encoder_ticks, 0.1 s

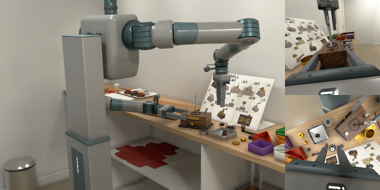R joints 93 46 -116 109 84 -67 -85, 557 -260 149, 0 0 -100, 50 86 0, 38. L joints 7 23 -46 97 109 -21 90, 492 -79 58, 40 -91 -9, -92 -40 0, 100. Torso joints 882. Base. Camera -841 -1400 607, 59 78 -22, 79 -61 -3
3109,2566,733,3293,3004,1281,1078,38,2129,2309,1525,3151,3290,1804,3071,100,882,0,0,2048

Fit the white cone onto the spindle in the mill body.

3117,2493,746,3260,3031,1275,1003,38,2130,2310,1522,3154,3286,1813,3079,90,880,0,0,2048
